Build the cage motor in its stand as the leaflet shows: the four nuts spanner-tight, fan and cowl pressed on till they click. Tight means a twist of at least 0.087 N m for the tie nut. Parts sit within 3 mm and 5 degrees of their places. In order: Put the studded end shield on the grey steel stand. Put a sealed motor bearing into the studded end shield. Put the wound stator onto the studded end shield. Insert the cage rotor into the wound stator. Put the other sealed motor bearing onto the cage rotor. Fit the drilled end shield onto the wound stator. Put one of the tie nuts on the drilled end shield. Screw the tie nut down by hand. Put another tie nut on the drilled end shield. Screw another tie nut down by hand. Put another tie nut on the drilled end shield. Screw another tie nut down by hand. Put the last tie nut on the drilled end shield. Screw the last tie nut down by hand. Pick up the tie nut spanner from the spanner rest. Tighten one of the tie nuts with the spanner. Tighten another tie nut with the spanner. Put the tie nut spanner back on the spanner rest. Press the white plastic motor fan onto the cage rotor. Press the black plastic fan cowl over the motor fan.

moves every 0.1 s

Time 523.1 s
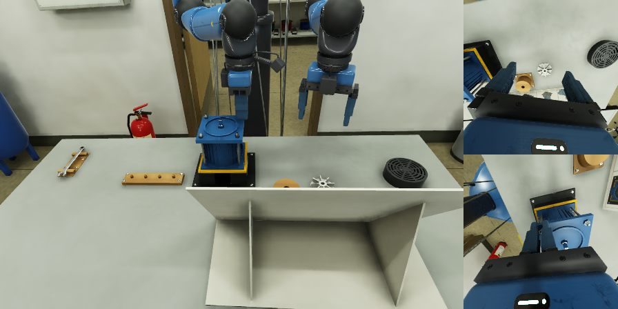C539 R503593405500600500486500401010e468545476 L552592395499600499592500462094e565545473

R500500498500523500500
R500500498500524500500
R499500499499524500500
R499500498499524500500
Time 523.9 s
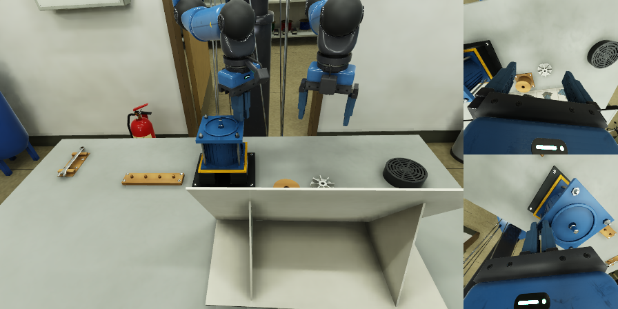C539 R502593404500600500424500435010e468544475 L552592395499600499592500462094e565545473

R499500499500513500500
R499499499500507500500
hold
hold
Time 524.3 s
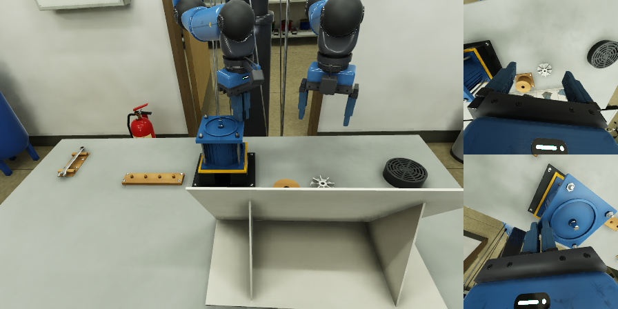C539 R502593404500600500418500443010e468544475 L552592395499600499592500462094e565545473

R500499500499500500505
hold
hold
hold
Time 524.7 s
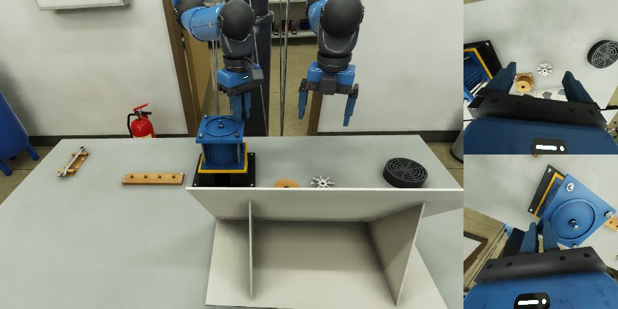C539 R502593404500600499418499443014e468545476 L552592395499600499592500462094e565545473

R500500500
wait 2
R500498500
R500496500500499500500
R500495499500498500500
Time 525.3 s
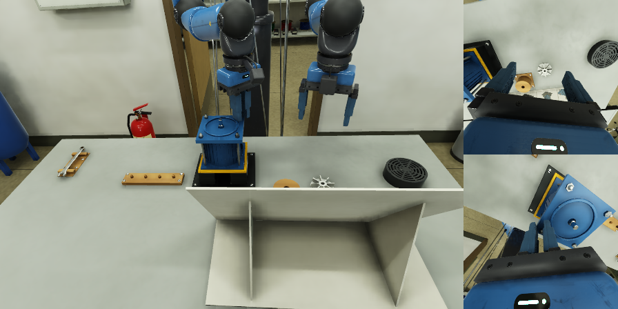C539 R502592404500600499418499442015e468544476 L552592395499600499592500462094e565545473

R501495500500496500500
R501497500500492500500
R501499501500488500500
R501500502500482500500
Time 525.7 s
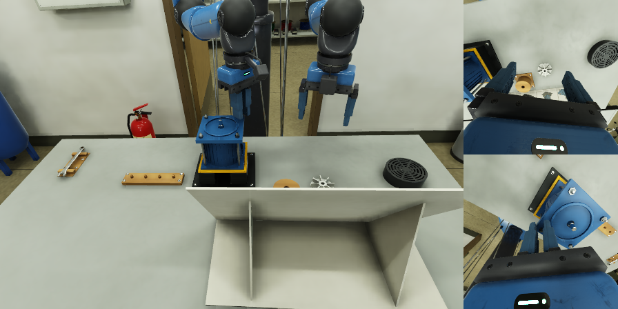C539 R502591404500600499426499433015e468544475 L552592395499600499592500462094e565545473

R501500502500477500500
R501500502500476500500
R501500502500475500500
R500500503500475500500
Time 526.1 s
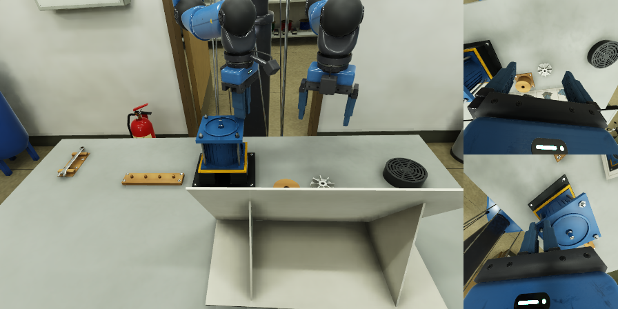C539 R503591404500600499455499411015e468545476 L552592395499600499592500462094e565545473

R500500503500475500500
R500500502500475500500
R500500502500476500500
R501499502500476500500
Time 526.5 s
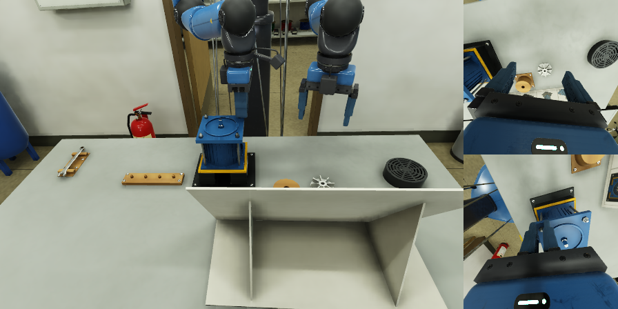C539 R503591406500600499492499400015e468545477 L552592395499600499592500462094e565545473

R501499501500475500500
R500500501500475500500
R499500502500475500500
R499500503500475500500
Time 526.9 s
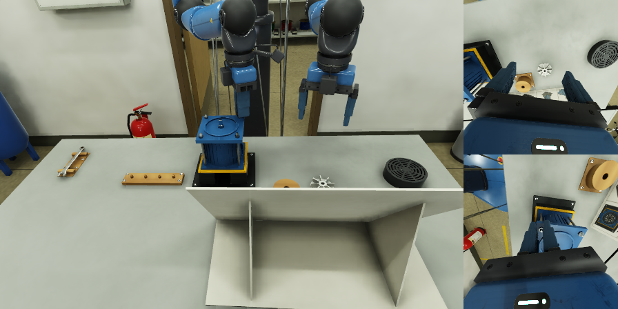C539 R503591406500600499530499405015e468545477 L552592395499600499592500462094e565545473

R500500502500475500500
R500499502500475500500
R499499501500475500500
R498500501500476500500
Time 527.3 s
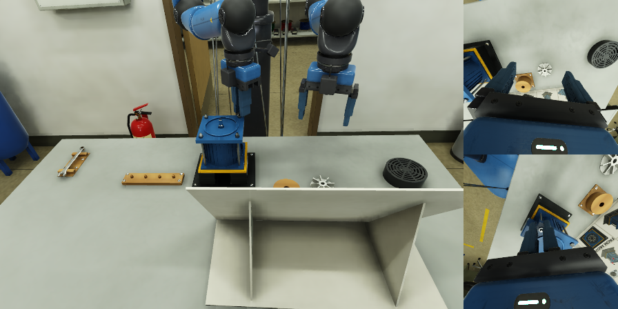C539 R503591407501600499560499420015e467545478 L552592395499600499592500462094e565545473

R498500501500476500500
R498500501500475500500
R498500501500475500500
R499499501500475500500
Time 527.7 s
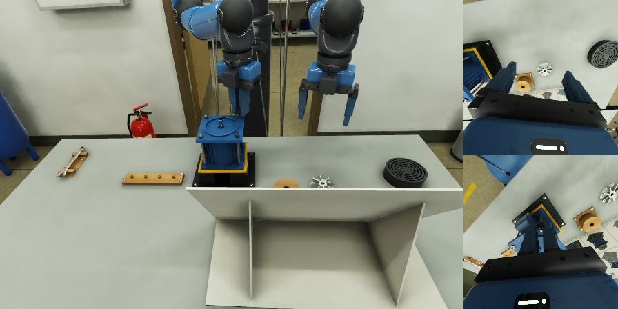C539 R502591407501600500588499453015e467545478 L552592395499600499592500462094e565545473

R499499501500475500500
R499500501500475500500
R498500501500475500500
R498500500500476500500
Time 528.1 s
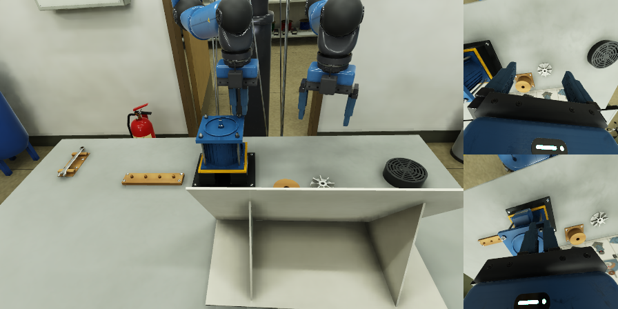C539 R501591408501600500599499485015e467545479 L552592395499600499592500462094e565545473

R498500500500476501500
R498500500500475501500
R498500500500475500500
R498500500500475500500
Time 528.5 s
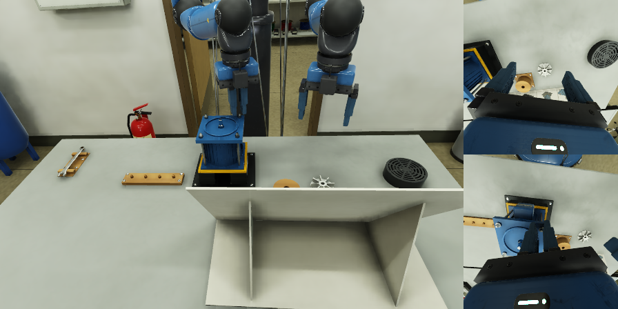C539 R500591408500600500596500527015e466545479 L552592395499600499592500462094e565545473

R498499499500476500500
R498499499500481500500
R499500500500486500500
R499502500500492500500
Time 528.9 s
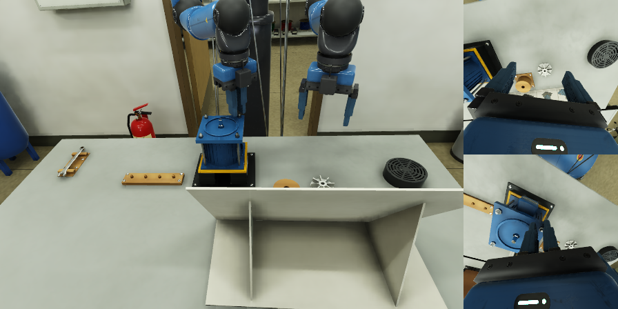C539 R500591408500600501584499555015e466545479 L552592395499600499592500462094e565545473

R500504500500496500500
R500505500
R500504500
R500503500
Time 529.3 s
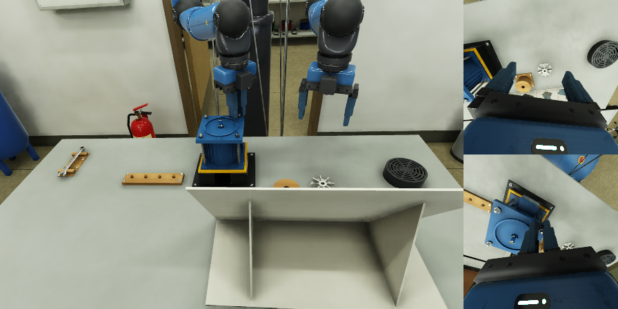C539 R500593407500600500582499558015e466545479 L552592395499600499592500462094e565545473

hold
hold
hold
R500502500500500500497
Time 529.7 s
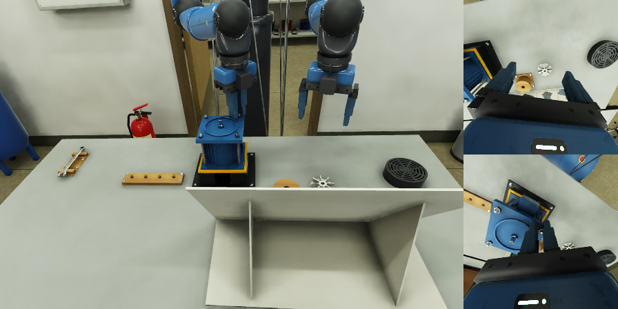C539 R500593407500600500582500558015e466545479 L552592395499600499592500462094e565545473

hold
hold
hold
R500500500501500500497
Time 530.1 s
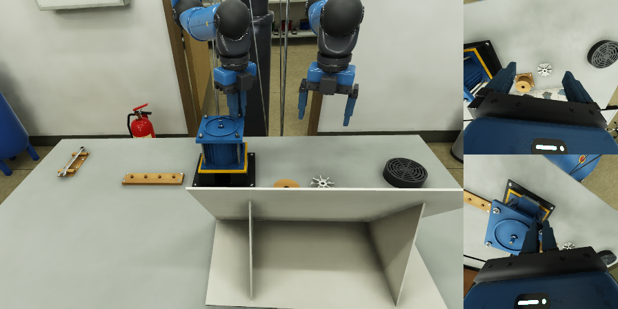C539 R500593407500600500582500558010e466545479 L552592395499600499592500462094e565545473

R500500500
hold
hold
hold
R500500500500500500496
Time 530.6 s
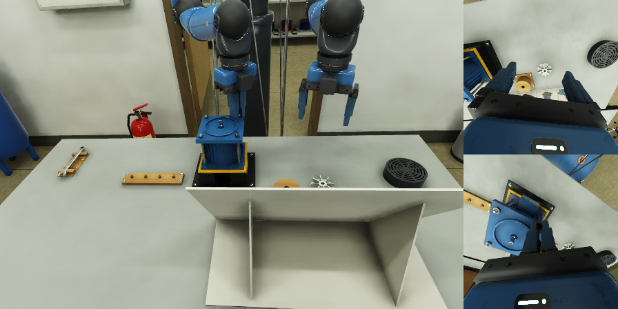C539 R500593407500600501582499558009e466545479 L552592395499600499592500462094e565545473

hold
hold
R500500500499505500509
R501500500500511500500
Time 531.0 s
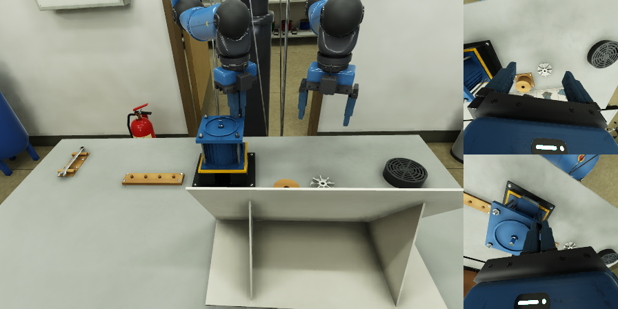C539 R500593407500600500583500555009e466545479 L552592395499600499592500462094e565545473

R501500500500518500500
R502500500500522500500
R502500500500523500500
R502500500500524500509
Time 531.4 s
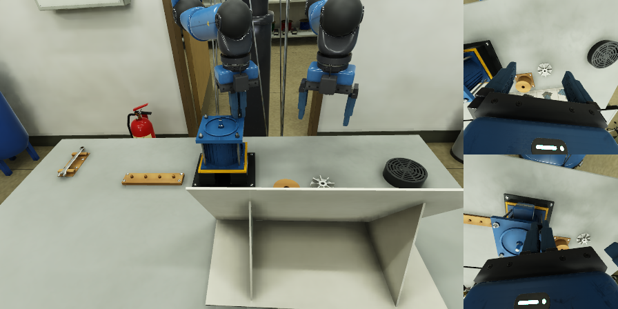C539 R500593408500600501597500523010e466545479 L552592395499600499592500462094e565545473

R502500501500524499500
R502500501499524499500
R502500501500524500500
R502500501500523500500
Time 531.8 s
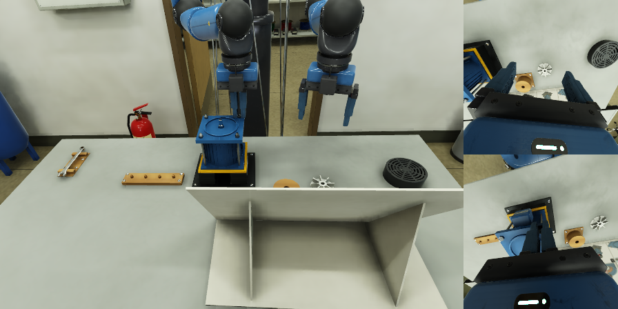C539 R501593408501600500599499486010e466545479 L552592395499600499592500462094e565545473

R502500501500523500500
R502500500500524500500
R501500500500524500500
R501500500500524500500
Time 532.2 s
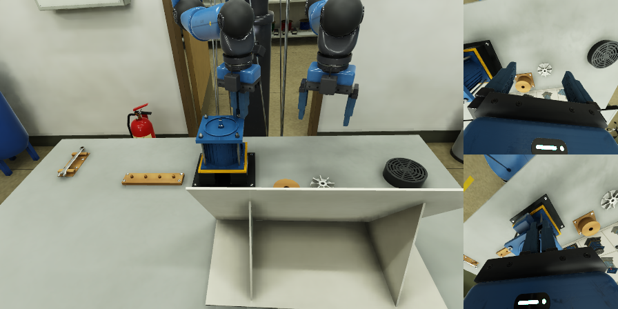C539 R502593408500600499589499455010e467545479 L552592395499600499592500462094e565545473

R501500500500524500500
R501500499500523500500
R501500499500523499500
R501500499500524499500
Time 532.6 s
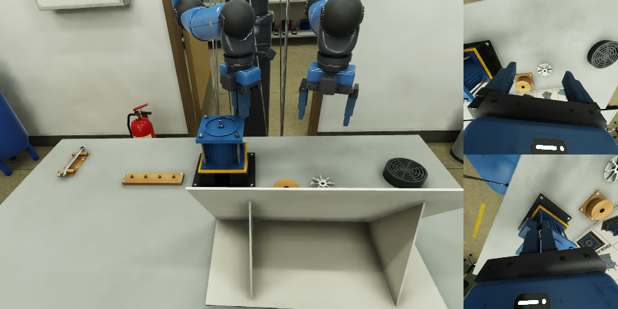C539 R503593407501600499564499423010e467545478 L552592395499600499592500462094e565545473

R501500499500524500500
R501500499500524500500
R501500499500524500500
R501501499500524500500
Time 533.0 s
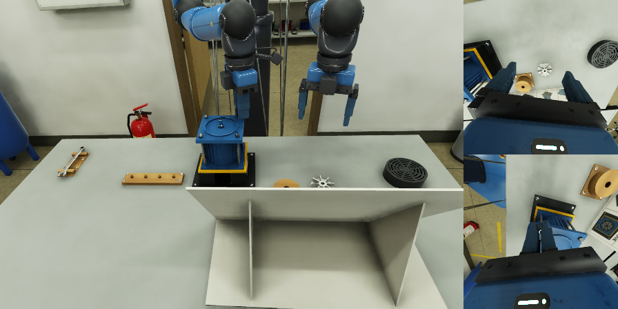C539 R503593406500600499536499407010e467545478 L552592395499600499592500462094e565545473

R501500499500523500500
R501500498500523500500
R501500498500524500500
R500500498500524500500
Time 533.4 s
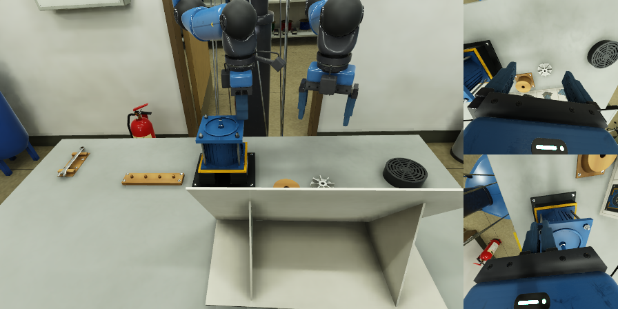C539 R503593405500600499495499400010e468545477 L552592395499600499592500462094e565545473

R500500498500524500500
R500500498500524500500
R500500498500523500500
R500500498500524499500
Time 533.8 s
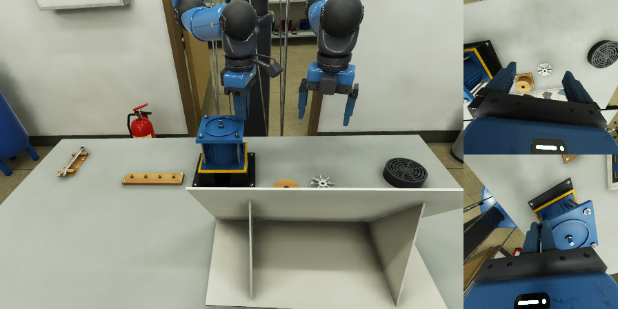C539 R503593405499600500459500409010e468545476 L552592395499600499592500462094e565545473

R500500498499524500500
R500500498499523500500
R500500498500523500500
R500499498500523500500
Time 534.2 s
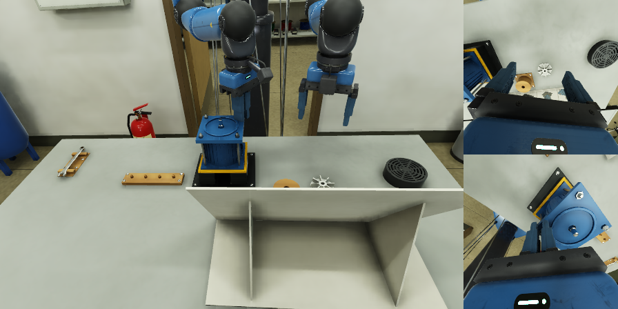C539 R502593404499600500433499426010e468544476 L552592395499600499592500462094e565545473

R500500498500519500500
R500500499499513500500
R500500499499507500500
hold
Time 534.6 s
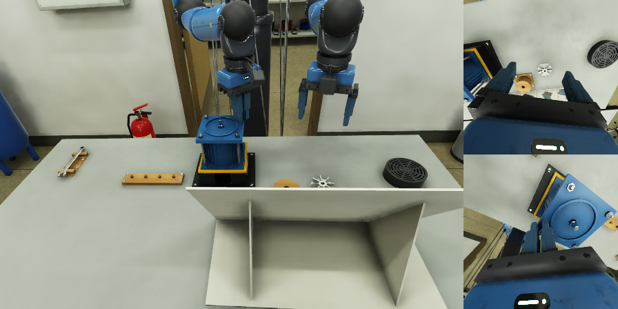C539 R502593404499600500418499442010e468544476 L552592395499600499592500462094e565545473

hold
hold
R501500500500500499515
R501500500500500499505
hold
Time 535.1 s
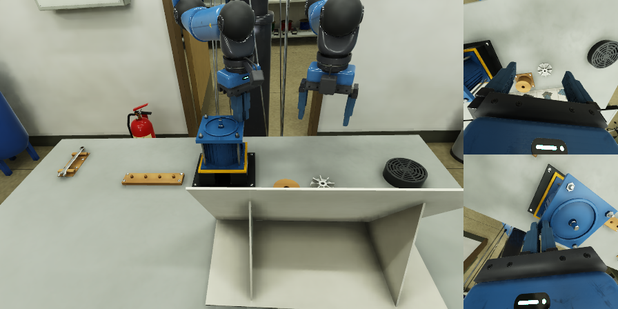C539 R502593404500600500418499443010e468544476 L552592395499600499592500462094e565545473

hold
hold
hold
R499499500
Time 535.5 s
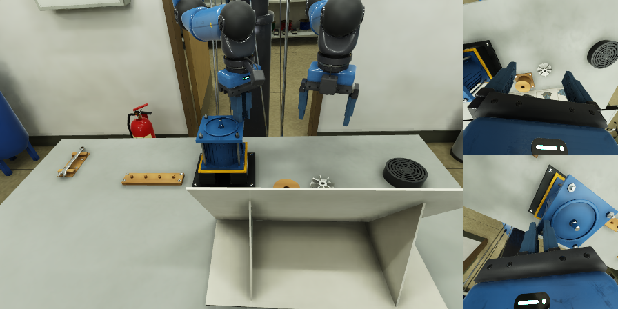C539 R502593404500600500418499443015e468544476 L552592395499600499592500462094e565545473

R498498500
R498497500500499500500
R500496501500498500500
R500494501500496501500
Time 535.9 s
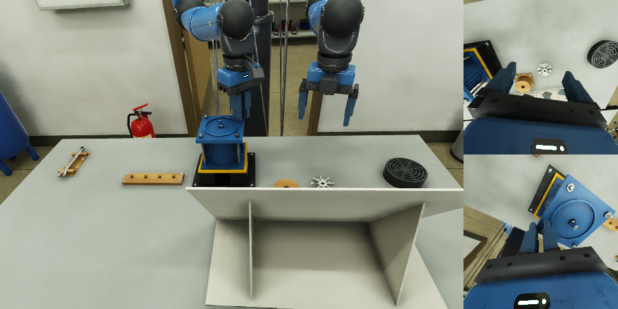C539 R502592404500600500419500441015e468545476 L552592395499600499592500462094e565545473

R500496500500492501500
R501499500500488500500
R501499501500482500500
R501499502500477500500
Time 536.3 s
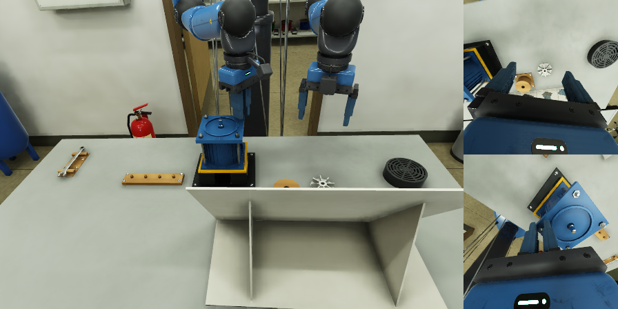C539 R502591404499600499435499424015e468544475 L552592395499600499592500462094e565545473

R501499502500475500500
R501500502500475500500
R501500502500475500500
R501500502500475500500
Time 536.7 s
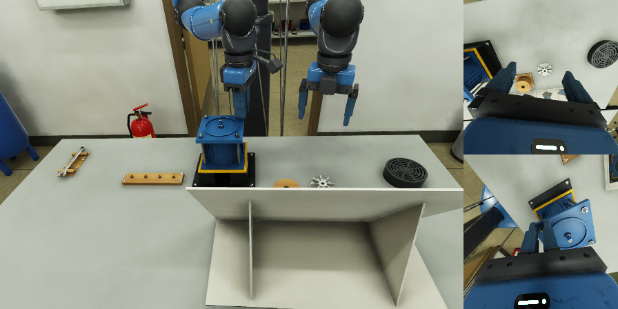C539 R503591405500600499468499405015e468545476 L552592395499600499592500462094e565545473

R501500502500475500500
R501500502500475500500
R500499502500476500500
R500499502500476500500
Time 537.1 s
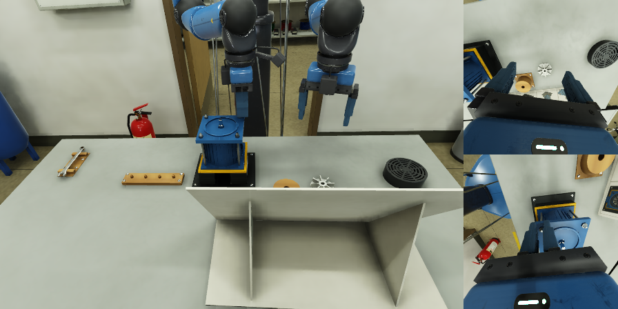C539 R503591406500600499506499400015e468545477 L552592395499600499592500462094e565545473

R500500502500475500500
R500500502500475500500
R499500501500475500500
R499500501500475500500
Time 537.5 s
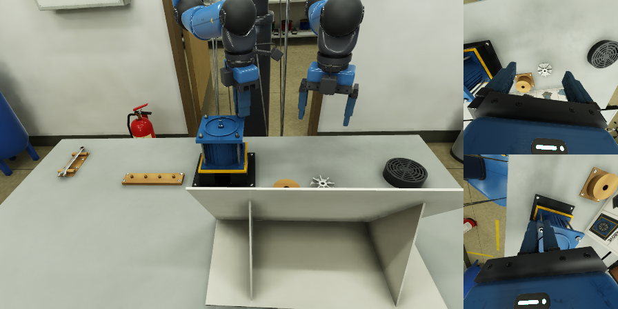C539 R503591406500600499544499410015e468545477 L552592395499600499592500462094e565545473

R499500501500475500500
R499500502501475500500
R499500502501476500500
R499500502500476500500
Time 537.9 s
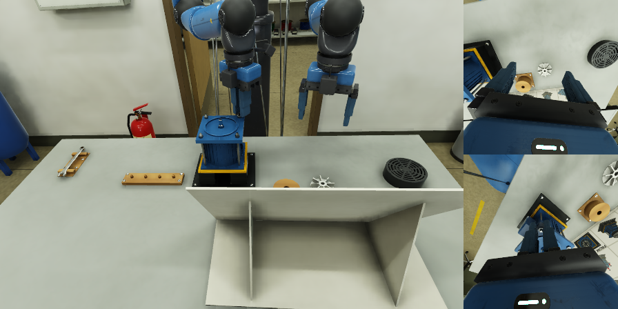C539 R503591407500600500574500433015e467545478 L552592395499600499592500462094e565545473

R499500501500475500500
R498500501500475500500
R498499501500475500500
R498499501500475500500
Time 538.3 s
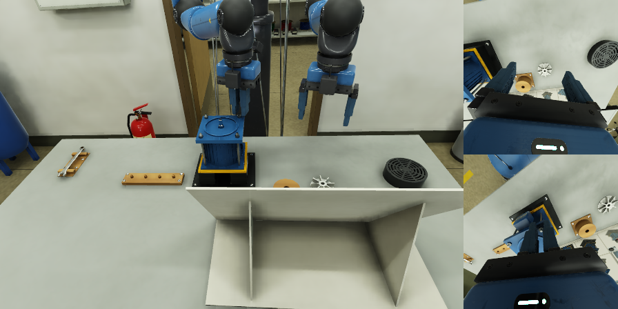C539 R502591408501600500594499466015e467545478 L552592395499600499592500462094e565545473

R498499501500475500500
R498500501500475500500
R498500501500476500500
R498499501500476500500
